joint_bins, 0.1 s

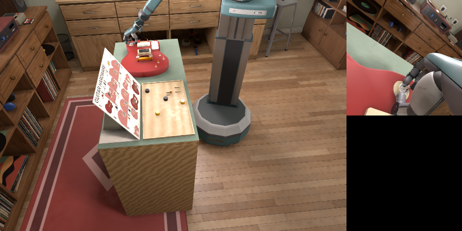R joints 82 79 60 4 3, 177 -707 903, 3 0 -100, 11 -99 0, 9, tips 17 28 106, 18 61 108, 6 43 74. Torso joints 844. Base. Camera 1562 -25 1728, -67 -19 -72, -25 97 -2

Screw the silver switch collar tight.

128 127 133 120 149 0 129 131 127 129 125 127 128 128 128 128 128 128 128
